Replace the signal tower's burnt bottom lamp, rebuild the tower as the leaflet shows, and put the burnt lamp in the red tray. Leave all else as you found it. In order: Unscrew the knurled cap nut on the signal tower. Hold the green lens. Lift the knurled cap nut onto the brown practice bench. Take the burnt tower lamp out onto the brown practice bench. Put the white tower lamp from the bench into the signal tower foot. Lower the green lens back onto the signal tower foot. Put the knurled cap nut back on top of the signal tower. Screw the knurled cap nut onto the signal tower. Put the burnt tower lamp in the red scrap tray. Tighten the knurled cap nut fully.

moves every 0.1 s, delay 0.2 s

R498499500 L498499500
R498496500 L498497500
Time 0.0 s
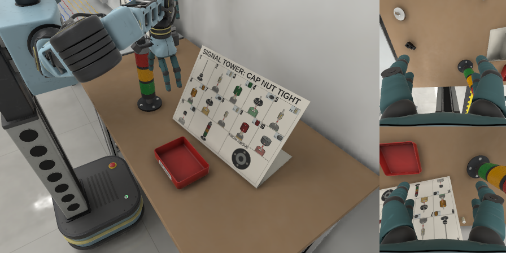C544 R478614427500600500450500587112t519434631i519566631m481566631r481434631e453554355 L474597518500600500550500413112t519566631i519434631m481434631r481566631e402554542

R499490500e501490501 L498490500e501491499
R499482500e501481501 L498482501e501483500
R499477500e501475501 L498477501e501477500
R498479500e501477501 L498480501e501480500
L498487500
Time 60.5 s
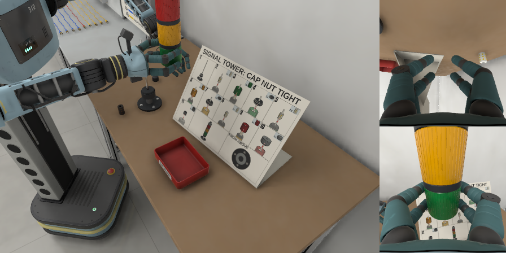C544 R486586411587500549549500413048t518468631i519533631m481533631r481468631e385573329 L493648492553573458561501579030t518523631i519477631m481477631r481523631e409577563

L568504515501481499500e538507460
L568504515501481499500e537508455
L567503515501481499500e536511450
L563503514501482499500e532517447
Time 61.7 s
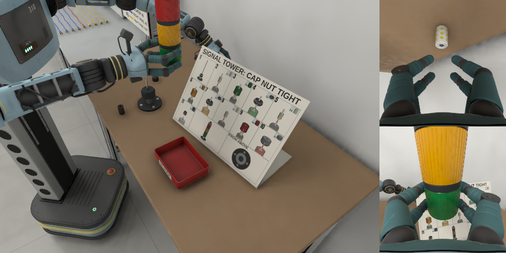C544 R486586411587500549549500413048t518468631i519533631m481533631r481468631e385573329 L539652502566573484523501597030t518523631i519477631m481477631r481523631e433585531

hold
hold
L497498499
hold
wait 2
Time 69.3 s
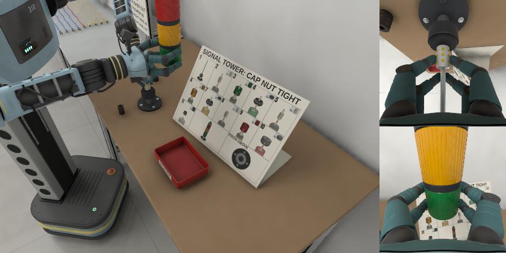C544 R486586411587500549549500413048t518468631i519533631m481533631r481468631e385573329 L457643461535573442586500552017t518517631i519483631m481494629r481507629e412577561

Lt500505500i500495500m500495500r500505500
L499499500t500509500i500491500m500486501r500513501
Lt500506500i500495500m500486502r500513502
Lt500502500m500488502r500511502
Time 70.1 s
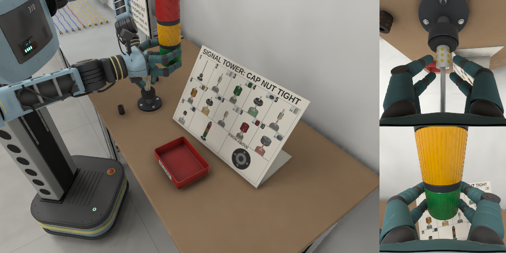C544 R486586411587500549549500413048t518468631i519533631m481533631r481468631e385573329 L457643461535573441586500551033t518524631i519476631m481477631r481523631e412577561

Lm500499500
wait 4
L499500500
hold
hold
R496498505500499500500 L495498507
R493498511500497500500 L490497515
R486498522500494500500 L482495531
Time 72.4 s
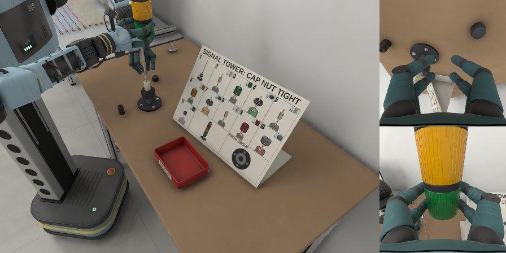C544 R461586454565500576576500435048t518468631i519533631m481533631r481468631e400571340 L452647490528591469559509580028t519522631i519478631m481478631r481521631e397576570

R490530514i499451472m499450475r499549472 L506508521509482513500
R495529504500498500500i499451472m499450475r499549472 L506508521509482513500
R496524500i499451472m499450475r499549472 L506507521510482514500e519494488
R498514499i499451472m499450475r499549472 L506507521510482514500
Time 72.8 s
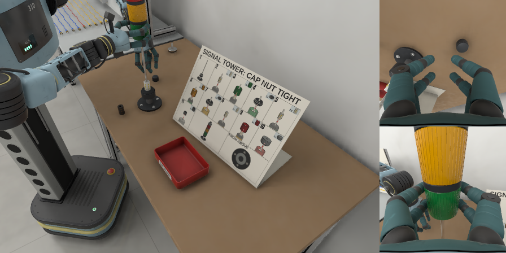C544 R456593463560500580580500440048t518468631i519533631m481533631r481468631e406575346 L455650498518597483540508591028t519522631i519478631m481478631r481521631e402575567

R498507499i499451472m499450475r499549472 L506507520509483513500
Ri499451472m499450475r499549472 L505506516508486510500
Ri499451472m499450475r499549472 L503504512506490507500
Ri499451472m499450475r499549472
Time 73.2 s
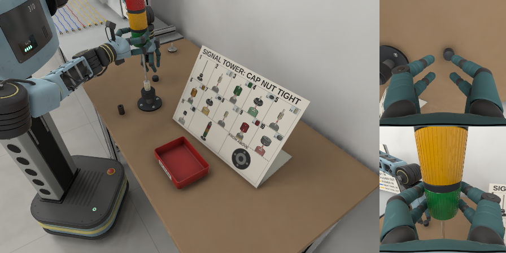C544 R456598463559500581581500441048t518468631i519533631m481533631r481468631e406581346 L457652505505600496521503598028t519522631i519478631m481478631r481521631e407574564

Ri499451472m499450475r499549472 L500500503
Ri499451472m499450475r499549472
Ri499451472m499450475r499549472
Ri499451472m499450475r499549472 L499499499500500500500
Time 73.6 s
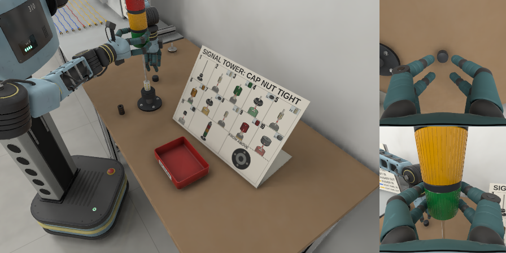C544 R456598463559500581581500441048t518468631i519533631m481533631r481468631e406581346 L458653507500600500514500599028t519522631i519478631m481478631r481521631e410574562

Ri499451472m499450475r499549472
Ri499451472m499450475r499549472
Ri499451472m499450475r499549472
Ri499451472m499450475r499549472
R498498498i499451472m499450475r499549472
Ri499451472m499450475r499549472
Ri499451472m499450475r499549472
Ri499451472m499450475r499549472
Ri499451472m499450475r499549472
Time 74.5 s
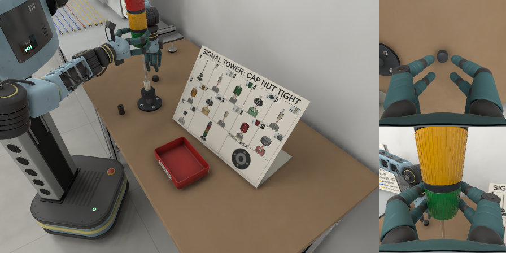C544 R456598463559500581581500441048t518468631i519533631m481533631r481468631e406581346 L458653507500600500514500599028t519522631i519478631m481478631r481521631e410574562

Ri499451472m499450475r499549472
Ri499451472m499450475r499549472
R499502499i499451472m499450475r499549472 L499501500500499500500
R499507499i499451472m499450475r499549472e501504502 L499503500500497500500
R499514499i499451472m499450475r499549472e500510501 L499507500500493500500
R499521499i499451472m498450475r499549472e499516501 L498512499500489500500
R499527499i499451472m498450475r499549472e498522502 L498516499500486500500
R498530499i499451472m498450475r499549472e497524502 L498519499500486500500
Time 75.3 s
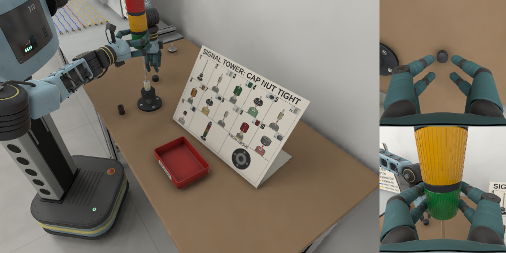C544 R456600463559500581581500441048t518468631i519533631m481533631r481468631e406582346 L458654507500600500511500599028t519522631i519478631m481478631r481521631e410574562

R498532499i499451472m498450475r499549472e497525504 L499519499500489500500
R498532499i499451472m498450475r499549472e496525504 L499519499
R499533499i499451472m498450475r499549472e496523504 L499518500
R499532499i499451472m498450475r499549472e495524504 L498517499500499499500
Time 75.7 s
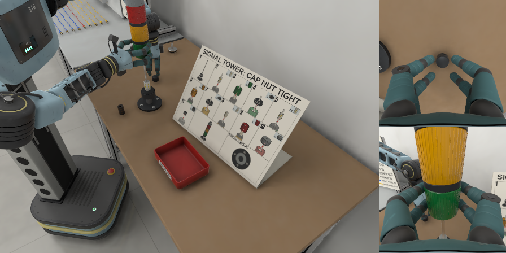C544 R456610463559500581581500441048t518468631i519533631m481533631r481468631e405590347 L457660507499600500497500600028t519522631i519478631m481478631r481521631e412576561

R498532499i499451472m498450475r499549472e495523505 L498514500t500496500i500504500m500505500r500496500
R498532499i499451472m498450475r499549472e494523505 L499510499
R498532499i499451472m498450475r499549472e494521505 L499506500t500496500i500504500
R498532499i499451472m498450475r498549472e495520507 Lt500496500i500504500m500505500r500496500
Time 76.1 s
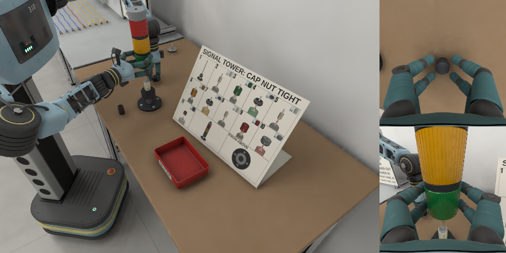C544 R456622463559500581581500441048t518468631i519533631m481533631r481468631e403599348 L457667507500600500494500600025t519521631i519479631m481480631r481520631e413578560

R498532499i498451472m498450475r498549472 L499500499500500500500t500496500i500504500m500505500r500496500
R498532499i498451472m498450475r498549472 Lt500496500i500504500r500496500
R499532499i498451472m498450475r498549472 L499499499t500496500i500504500m500505500r500496500
R499532499i498451472m498450475r498549472 Lt500496500i500504500m500504500r500496500
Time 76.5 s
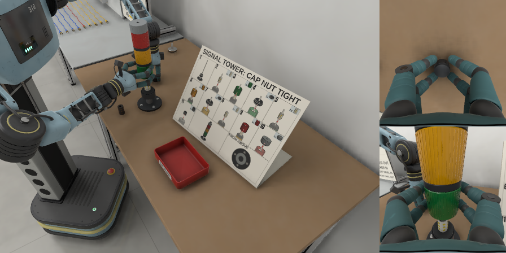C544 R456633463559500581581500441048t518468631i519533631m481533631r481468631e401606350 L458668507500600500494500600016t519516631i519484631m481485631r481516631e413578560

R499529499i498451472m498450475r498549472 Lt500496500i500504500r500496500
R498524499i498451472m498450475r498549472 Lt500498499i500503499m500503499r500497499
R498518499i498451472m498450475r498549472 Lt500497498i500506498m500507497r500494498
R499514499i498451472m498450475r498549472
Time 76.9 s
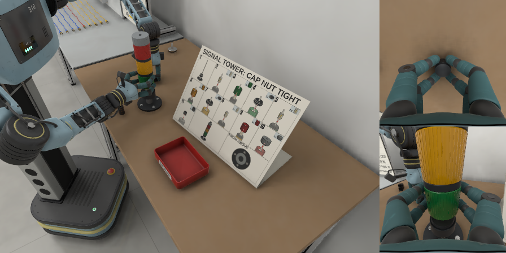C544 R456643463559500581581500441048t518468631i519533631m481533631r481468631e400611353 L458668507500600500494500600008t519512631i519488631m481489631r481512631e413578560

R499510499i498451472m498450475r498549472 Lt500496499i500506498m500508497r500494498
Ri498451472m498450475r498549472 Lm500505498
Ri498451472m498451475r498549472 Lm500504499
Ri498451472m498450475r498549472 Li500506498
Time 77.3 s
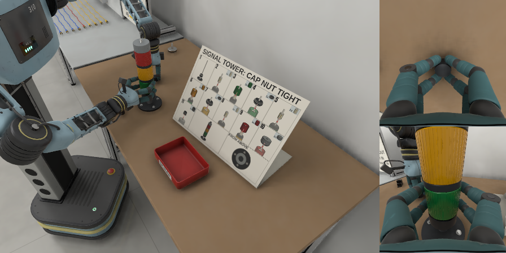C544 R456648463559500581581500441048t518468631i519533631m481533631r481468631e400612354 L458668507500600500494500600005t519511630i519490630m481492630r481510630e413578560

Ri498451472m498451475r498549472 Lt499496499m500505498r500495498
Ri498451472m498451475r498549472
Ri498451472m498451475r498549472
Ri498451472m498451475r498549472
